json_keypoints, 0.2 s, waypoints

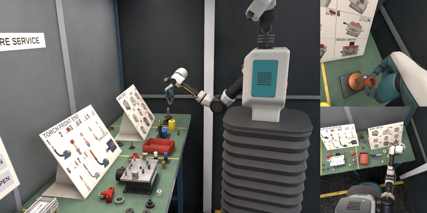R 574 -368 162, 0 -1 -100, 83 -56 1, 10, tips 15 28 124, 15 62 126, 6 45 62, -10 42 56, -22 42 51. Base. Camera -23 1192 600, 38 -88 -27, -92 -38 -4
{"arm": {"points": [573.9, -367.1, 282.2, 562.0, -359.5, 162.0, 586.8, -376.4, 162.3], "thumb": [15.4, 28.5, 124.3], "index": [15.3, 62.1, 125.6], "middle": [6.2, 44.9, 62.4], "ring": [-10.4, 41.9, 56.3], "little": [-21.7, 41.5, 51.0]}, "base": [0.0, 0.0, 0.000]}

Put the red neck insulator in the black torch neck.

{"arm": {"points": [576.9, -351.8, 286.6, 568.1, -345.9, 166.7, 584.5, -357.3, 166.6], "thumb": [16.9, 40.9, 120.8], "index": [16.8, 50.1, 122.4], "middle": [6.1, 45.0, 62.1], "ring": [-10.0, 41.5, 56.6], "little": [-21.0, 40.8, 51.6]}}
